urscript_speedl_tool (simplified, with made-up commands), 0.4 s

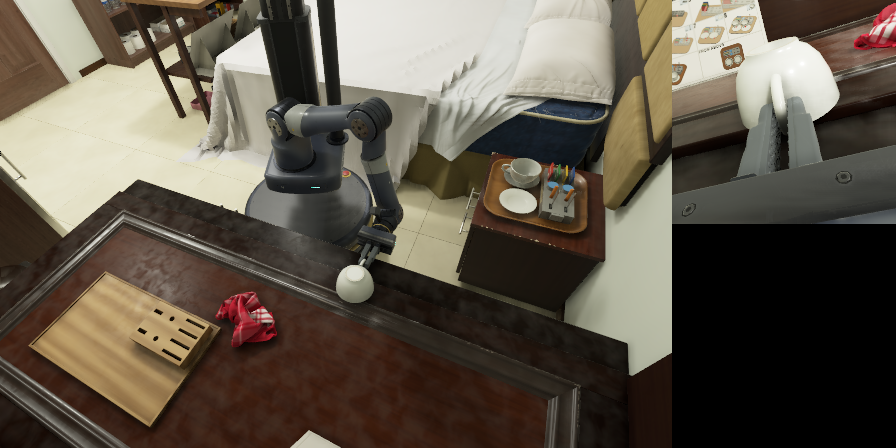R 17 852 587, -43 -7 -90, -90 -1 43, 9. Base. Camera 996, -6 75 65, 100 8 0

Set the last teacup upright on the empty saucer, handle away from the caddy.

speedl(in_tool([0.015, -0.001, 0.004, 0.00, 0.00, 0.00]), a=5)
rq_move(255)
set_base([0.000, 0.000, 0.000])
